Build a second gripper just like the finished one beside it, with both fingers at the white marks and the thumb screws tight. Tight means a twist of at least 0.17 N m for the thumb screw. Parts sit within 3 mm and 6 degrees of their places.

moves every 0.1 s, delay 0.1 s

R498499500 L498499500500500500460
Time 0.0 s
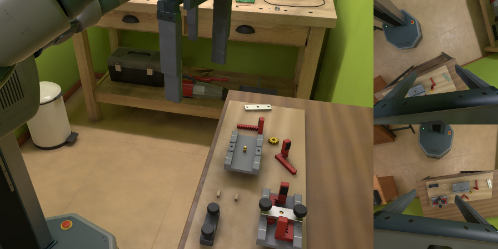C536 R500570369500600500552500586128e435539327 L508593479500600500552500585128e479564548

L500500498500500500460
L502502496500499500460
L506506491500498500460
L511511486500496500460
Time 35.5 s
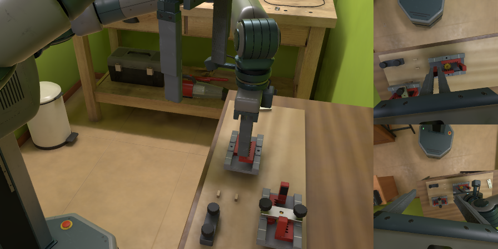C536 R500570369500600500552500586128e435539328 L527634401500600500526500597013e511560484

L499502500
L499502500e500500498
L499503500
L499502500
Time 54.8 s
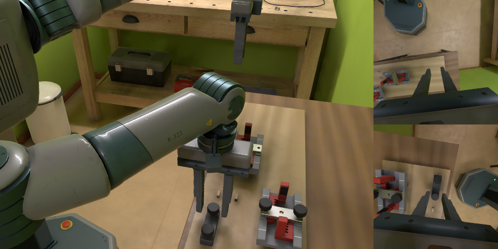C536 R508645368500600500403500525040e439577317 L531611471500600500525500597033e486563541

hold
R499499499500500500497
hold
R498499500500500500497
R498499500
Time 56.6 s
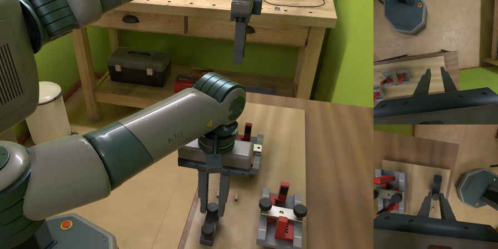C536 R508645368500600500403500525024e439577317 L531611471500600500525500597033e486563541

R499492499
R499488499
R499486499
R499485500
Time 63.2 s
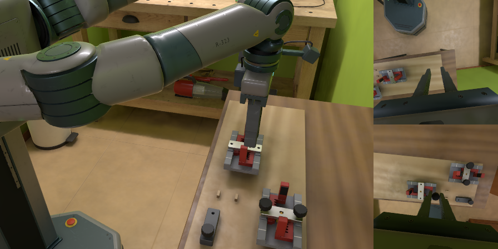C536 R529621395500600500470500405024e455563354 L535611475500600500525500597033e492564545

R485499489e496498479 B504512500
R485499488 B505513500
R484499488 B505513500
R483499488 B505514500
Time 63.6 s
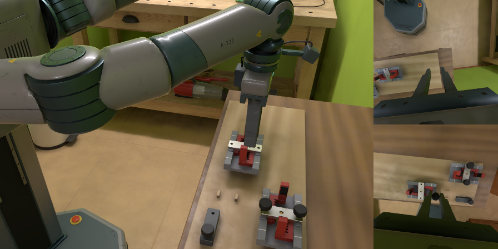C536 R529621395500600500470500405024e458562349 L540611479500600500525500597033e496563549

R482499488 B505514500
R482498487 B505515500
R482499487 B505515500
R482499486 B506515500
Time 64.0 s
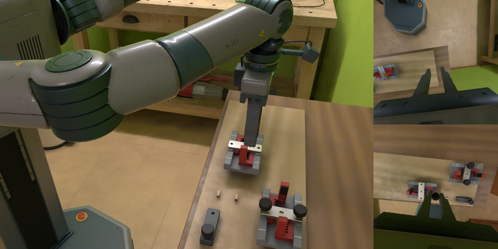C536 R529621395500600500470500405024e460563345 L545611483500600500525500597033e501563553

R481499486 B506516501
R481499486e491499480 B506516500
R481499487 B506516500
R481498486 B505516500
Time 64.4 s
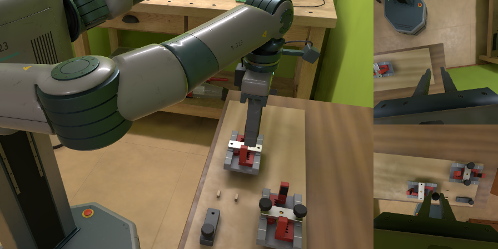C536 R529621396500600500470500405024e463562342 L551611487500600500525500597033e507563558

R481498486 B505515500
R481498486 B506515500
R481499486 B506515500
R483500486 B505515500
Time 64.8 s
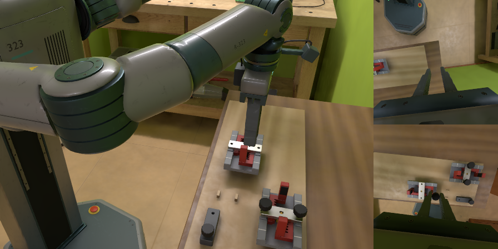C536 R529621395500600500470500405024e465563339 L556611492500600500525500597033e513563562

R483499488 B505514500
R483498489 B505514500
R483499488 B505513500
R484499488 B504512500
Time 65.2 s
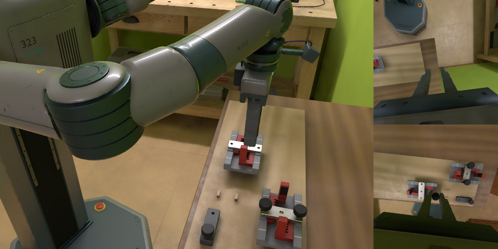C536 R529621396500600500470500405024e467563337 L562611496500600500525500597033e518563566

R485499489 B504512500
R486499490e492498489 B504511500
R488499491 B504510500
R489499491 B503509501
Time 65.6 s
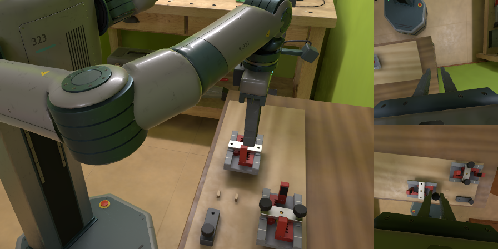C536 R529621395500600500470500405024e468563336 L566611500500600500525500597033e522564570

R489499492 B503508500
R490499494 B502507500
R491499494 B502506500
R493499496 B502505500
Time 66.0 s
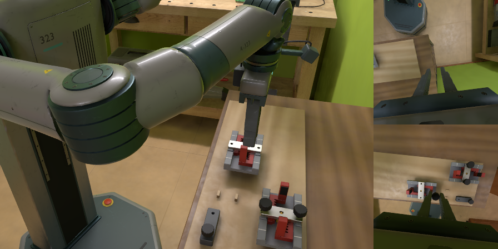C536 R528621395500600500470500404024e468562335 L568611502500600500525500597033e524564572

R494499496 B502503500
R496499497 B501502500
hold
R497499499
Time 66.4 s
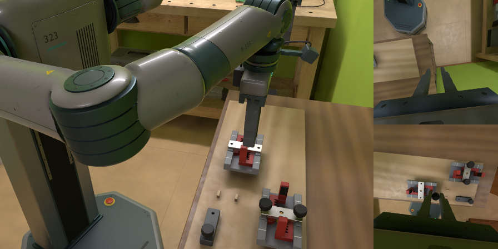C536 R528621395500600500470500405024e468563335 L570611503500600500525500597033e525564572

hold
hold
hold
R500499501500499500500
R501499503500497500500
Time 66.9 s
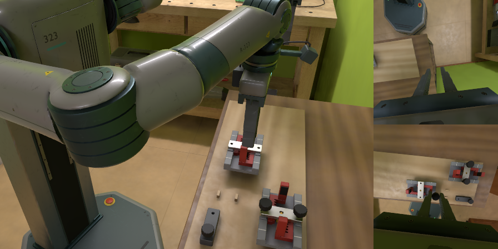C536 R528621395500600500470500404024e468563335 L570611503500600500525500597033e525564572

R504500507500493500500
R506500510500489500500
R508500514500485500500
R509500516500482499500
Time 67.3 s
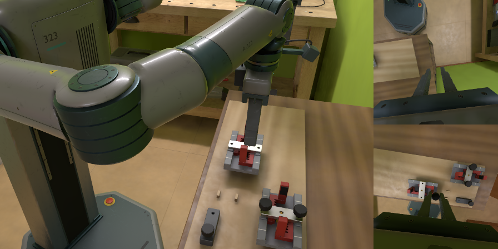C536 R530621397500600500479500402024e471563338 L570611503500600500525500597033e525564572

R509501517500480499500
R509501516500480499500
R508502514500480500500
R507503513500480500500
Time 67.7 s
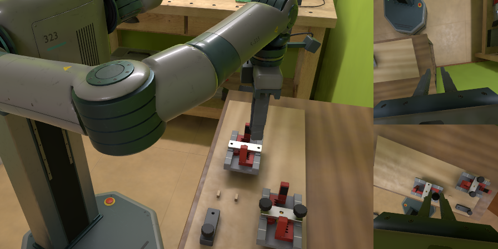C536 R533622403500600500501500400024e474564343 L570611503500600500525500597033e525564572

R507504511500479500500
R506506510500480499500
R505510509500482499500e507506510
R504515507500484499500
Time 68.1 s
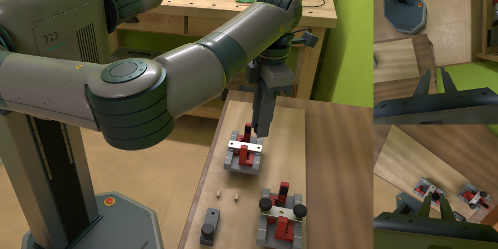C536 R536624407500600500525500403024e477566347 L570611503500600500525500597033e525564572

R503518505500487500500
R501520504500490500500
R500516503500493500500
R499511502500495499500
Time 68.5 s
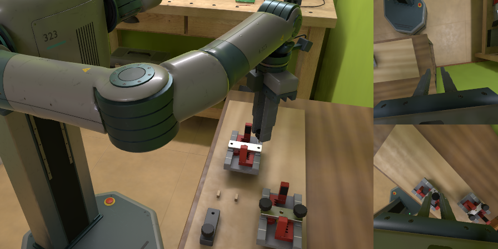C536 R538630409500600500539500408024e478570348 L570611503500600500525500597033e525563573

hold
hold
hold
hold
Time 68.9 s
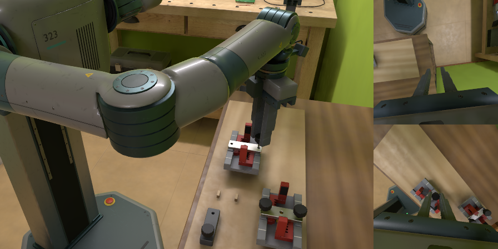C536 R538632409501600500542500409024e478571348 L570611503500600500525500597033e525563573

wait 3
R499499499
hold
hold
R500500500
hold
R500501501
hold
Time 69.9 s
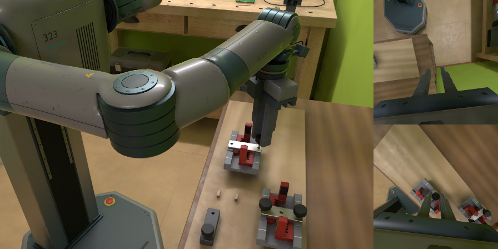C536 R538633409501600500542500409024e478571348 L570611503500600500525500597033e525563573

R499502500
R499502500
R498503500
R498503500
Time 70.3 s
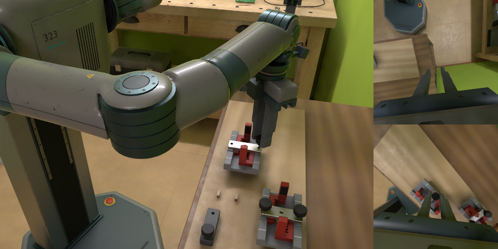C536 R538634409501600500542500409024e478572349 L570611503500600500525500597033e525563573

R498503500
R499503500
R498503500
R498503500
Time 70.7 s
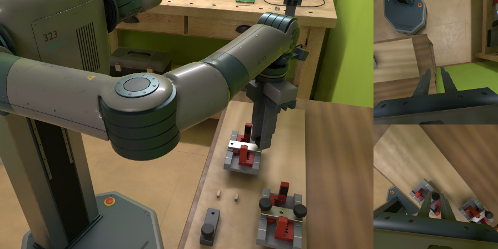C536 R538635409501600500542500409024e478573349 L570611503500600500525500597033e525563573

hold
hold
hold
hold
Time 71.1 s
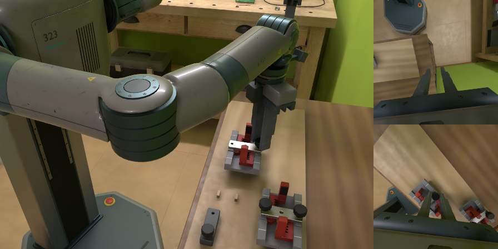C536 R538635409501600500542499409024e478573349 L570611503500600500525500597033e525563573

hold
R498499499501513501500
R498499499501527501500e501498502
R498499499500545500500
R498499499500558500500
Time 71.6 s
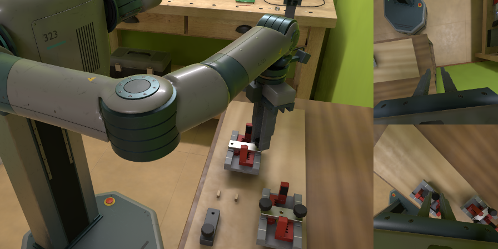C536 R538636409500600500525500403024e478572349 L570611503500600500525500597033e525563572

R498499499500566500500
R498499500500569500500e501498502
R498500500500570500500
R498500500500570500500
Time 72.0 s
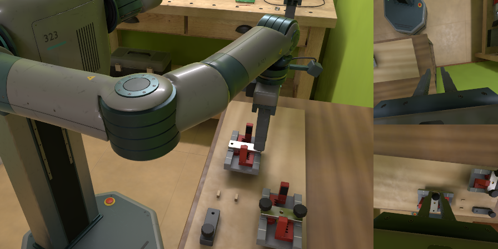C536 R538636409500600500452500412024e478572348 L570611503500600500525500597033e525563573

R498500501500571500500e501497503
R498500501500571500500
R498500501500571500500
R498500501500570500500
